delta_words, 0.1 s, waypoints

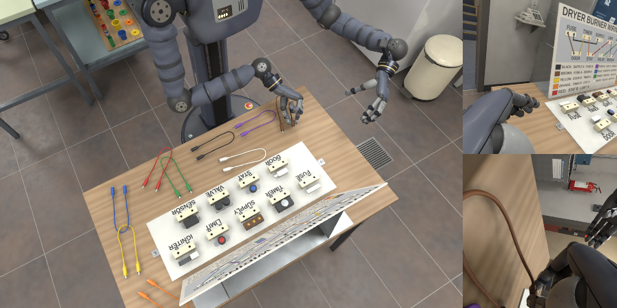R 179 1092 699, 5 57 -82, 100 0 6, 1, tips 16 35 125, 16 57 126, 6 44 68, -10 41 60, -21 41 54. L 380 991 690, -76 59 -27, -27 9 96, 96, tips 15 12 123, 21 -106 124, 4 -106 125, -13 -107 122, -28 -104 102. Camera 1131, -4 89 46, 100 4 0

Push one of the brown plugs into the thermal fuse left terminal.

R up 10 tipaway 1 close 1t501506499i501494498m500500500r500500500l500500500 L right 0 tipaway 1
